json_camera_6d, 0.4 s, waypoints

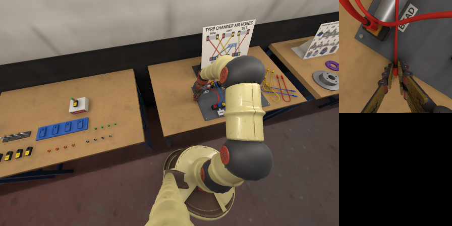R 229 -136 980, 1 40 92, 77 59 -26, 12. Base. Camera 862, 0 -42 -91
{"arm": {"position": [0.229, -0.136, 0.980], "rotation": [0.643, -0.705, 0.301, 0.766, 0.586, -0.265], "gripper": 0.012}, "base": [0.000, 0.000, 0.000]}

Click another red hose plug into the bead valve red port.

{"arm": {"position": [0.205, -0.170, 0.862], "rotation": [0.548, -0.807, 0.219, 0.835, 0.515, -0.191], "gripper": 0.000}, "base": [0.000, 0.000, 0.000]}
